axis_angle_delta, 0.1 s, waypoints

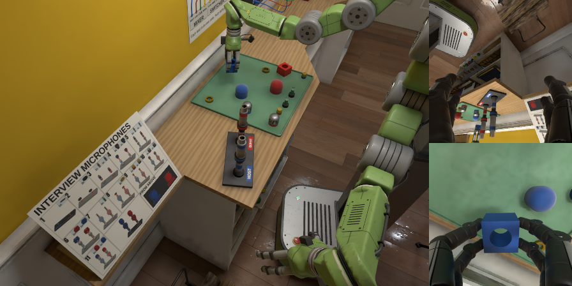R 588 -355 119, 1 0 -100, -27 96 -1, 46, tips 19 -31 146, 18 31 146, -18 31 146, -18 -31 146. L 304 502 181, 26 -43 -87, 85 52 0, 126, tips 18 74 147, 18 -74 147, -18 -74 147, -18 74 147. Base. Camera 435 830 946, 12 -64 -76, -98 -20 0

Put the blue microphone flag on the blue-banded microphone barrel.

right position: -0.7 3.1 3.2; rotation: 0.12 0.37 0.92 1.9; gripper: 3.1; thumb: 0.0 1.9 -0.5; index: 0.0 -2.7 -0.8; middle: 0.0 -2.7 -0.8; ring: 0.0 2.7 -0.8
left position: 0.0 0.1 0.0; rotation: 0.09 -0.45 -0.89 0.8
base: 0.1 0.0 0.0
